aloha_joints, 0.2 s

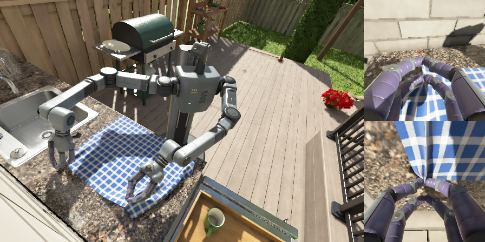R joints 83 110 -79 81 -95 74 107, 433 -820 29, 26 -27 -93, 71 70 0, 0, tips 22 -9 176, 22 10 176, -22 6 177, -22 -6 177. L joints 87 -17 -85 45 -109 29 -76, 697 -488 89, 51 -74 -44, -82 -57 0, 0, tips 22 4 177, 22 -8 177, -22 -11 176, -22 8 177. Torso joints 524. Camera 1010 -460 864, -66 28 -69, 26 96 14
[1.522, -0.304, -1.492, 0.786, -1.894, 0.503, -1.319, 0.00, 0.022, 0.004, 0.177, 0.022, -0.008, 0.177, -0.022, -0.011, 0.176, -0.022, 0.008, 0.177, 1.452, 1.927, -1.370, 1.412, -1.653, 1.297, 1.865, 0.00, 0.022, -0.009, 0.176, 0.022, 0.010, 0.176, -0.022, 0.006, 0.177, -0.022, -0.006, 0.177, 0.524]

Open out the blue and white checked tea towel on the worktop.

[1.581, -0.280, -1.474, 0.846, -1.896, 0.557, -1.267, 0.00, 0.022, -0.022, 0.161, 0.022, 0.029, 0.155, -0.022, 0.025, 0.156, -0.022, -0.028, 0.155, 1.452, 1.927, -1.371, 1.413, -1.653, 1.295, 1.865, 0.00, 0.022, 0.016, 0.163, 0.022, -0.025, 0.155, -0.022, -0.032, 0.153, -0.022, 0.032, 0.153, 0.524]
